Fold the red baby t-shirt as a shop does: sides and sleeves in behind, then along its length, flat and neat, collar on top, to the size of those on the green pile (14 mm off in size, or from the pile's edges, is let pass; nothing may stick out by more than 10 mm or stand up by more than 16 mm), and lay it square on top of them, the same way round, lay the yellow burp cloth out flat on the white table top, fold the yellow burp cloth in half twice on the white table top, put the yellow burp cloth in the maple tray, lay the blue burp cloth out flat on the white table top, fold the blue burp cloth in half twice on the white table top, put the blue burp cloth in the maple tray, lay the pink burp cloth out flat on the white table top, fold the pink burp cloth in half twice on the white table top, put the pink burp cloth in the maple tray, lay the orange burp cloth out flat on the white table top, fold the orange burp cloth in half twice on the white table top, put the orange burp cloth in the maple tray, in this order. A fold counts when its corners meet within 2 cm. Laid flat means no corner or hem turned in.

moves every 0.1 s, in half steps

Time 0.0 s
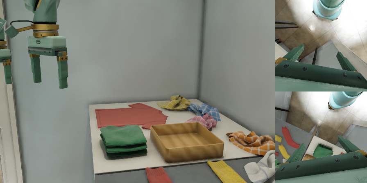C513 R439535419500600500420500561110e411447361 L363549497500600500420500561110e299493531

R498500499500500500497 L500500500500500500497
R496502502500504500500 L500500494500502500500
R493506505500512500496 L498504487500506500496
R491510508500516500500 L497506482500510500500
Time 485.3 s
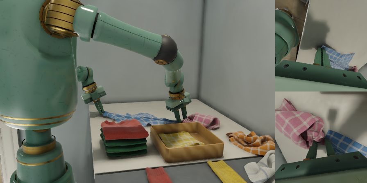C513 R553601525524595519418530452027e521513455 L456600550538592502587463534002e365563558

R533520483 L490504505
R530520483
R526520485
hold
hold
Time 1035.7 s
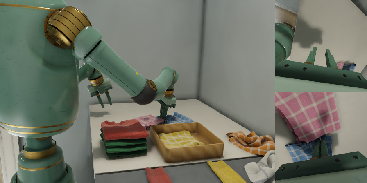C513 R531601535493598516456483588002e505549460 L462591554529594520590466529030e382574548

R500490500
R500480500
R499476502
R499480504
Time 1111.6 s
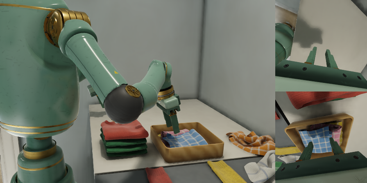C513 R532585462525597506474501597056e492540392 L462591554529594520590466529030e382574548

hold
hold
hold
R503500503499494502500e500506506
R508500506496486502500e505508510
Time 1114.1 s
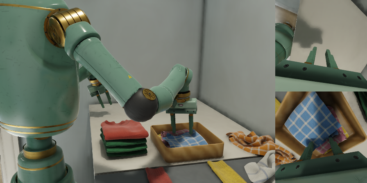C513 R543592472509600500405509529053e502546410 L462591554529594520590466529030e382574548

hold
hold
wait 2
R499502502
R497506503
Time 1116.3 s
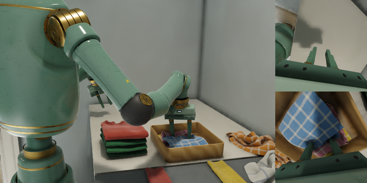C513 R543599473509600500405509529053e499549412 L462591554529594520590466529030e383574548

hold
hold
R500500500
R500500500500500500505
R500500500500498500500
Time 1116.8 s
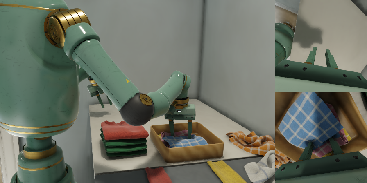C513 R543599473509600500405509529055e499549412 L462591554529594520590466529030e383574548

R502500501502494501500
R503500500502494501500
R503500500500494500503
R504500501500492500500
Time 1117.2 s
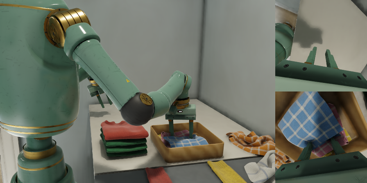C513 R543599473509600501403508524061e500549412 L462591554529594520590466529030e383574548

R504502501502490501503
R504502501500492503500
R504500501499492502503
R503500503500490500500
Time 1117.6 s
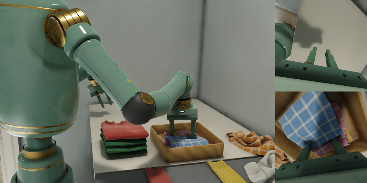C513 R544599474507600502402507517066e500549413 L462591554529594520590466529030e383574548

R503500503500492500500
R504500501500492500500
R503500503500492500504
R502500501500494500500
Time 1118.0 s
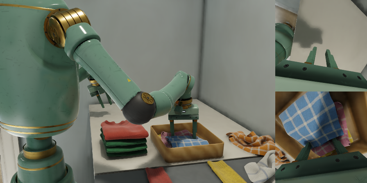C513 R545599474507600502401507511070e501549413 L462591554529594520590466529030e383574548

R500500500502496501500
hold
hold
R498478499
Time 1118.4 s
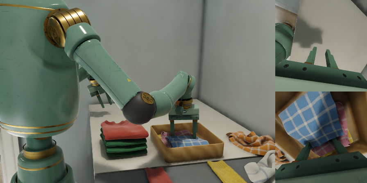C513 R545598474506600503401506510070e501549413 L462591554529594520590466529030e383574548

R498460499
R500462500498506499500
R499474502500512500496
R497480500501518498500
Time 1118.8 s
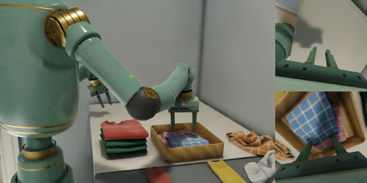C513 R545592474507600502401507515066e503546412 L462591554529594520590466529030e383574548

R497482495503522497500
R494484492504526498500e493498486
R491488489504528498495
R488490490503528497500
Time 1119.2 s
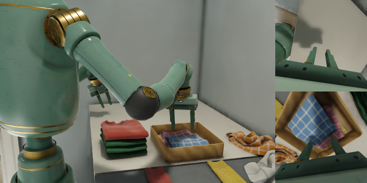C513 R543588472510599503407508536061e502544409 L462591554529594520590466529030e382574548

R486490488503530497500
R488490487503532497500
R487492484503532497493
R487494484505530497500
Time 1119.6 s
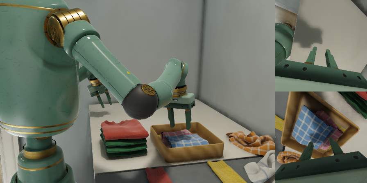C513 R541586470513599503417510555054e502542404 L462591554529594520590466529030e382574548

R488496487505530497500
R488496490505532497500
R488496490505532497494e487500484
R489496488507530498500
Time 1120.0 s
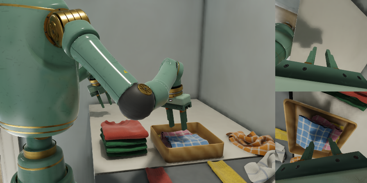C513 R538585467517598504436508576048e499541400 L462591554529594520590466529030e382574548

R489498488507528498500
R489498488505528497500
R491498489505528497495
R489498491507526498500
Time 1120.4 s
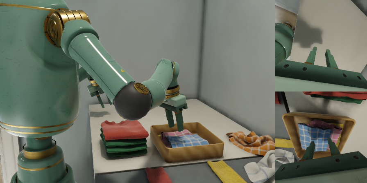C513 R536585464520598504454506589043e497540396 L462591554529594520590466529030e382574548

R489500491505524497500
R489500491505522497500
R492498491505520497497e488502490
R494498492504516498500
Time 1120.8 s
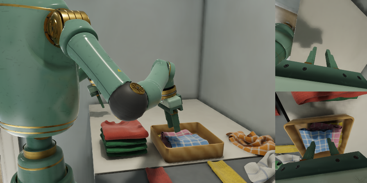C513 R534585462523597505469503595040e494539393 L462591554529594520590466529030e382574548

R494498495503514500500
R497498497501510498500
hold
hold
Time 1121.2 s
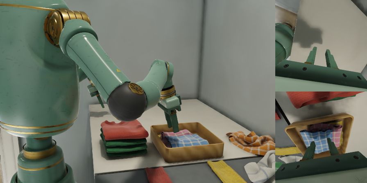C513 R533585462524597504475502597040e494539392 L462591554529594520590466529030e383574548

R500498500500498500504
R500498494501500498500
R501498490501502496500
R501496490502500494500
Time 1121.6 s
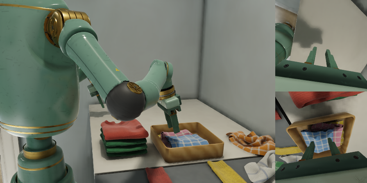C513 R533585461526596505475502597044e493538391 L462591554529594520590466529030e383574548

R501496490502500494500
R498498490501500496500
R499498489501502496506
R499498489502502494500
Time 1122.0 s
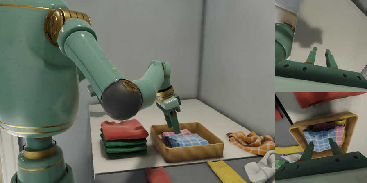C513 R533584458530595506476501597050e491537388 L462591554529594520590466529030e383574548

R499498489501500493500
R499498489501500493500
R502498488502502494500
R501498490502502494500
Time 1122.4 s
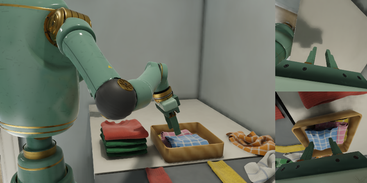C513 R533584456534594507476501597050e488535385 L462591554529594520590466529030e383574548

R499498489502500494500
R499498489502500494500
R499498489501502493506
R499500489501502493500
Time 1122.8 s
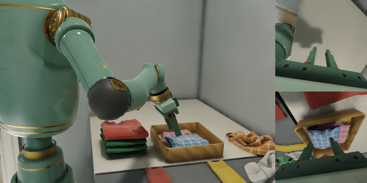C513 R533584453539592508477501597056e484535382 L462591554529594520590466529030e383574548

R501500490502500494500
R499502489502500494500
R499502489501502493500
R501502490501502493500
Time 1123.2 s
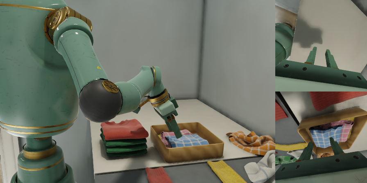C513 R533584451544589509478501598056e480535380 L462591554529594520590466529030e383574548

R499502492501500493504
R498502490502500491500
R498504490504500493500
R499504492502502494500
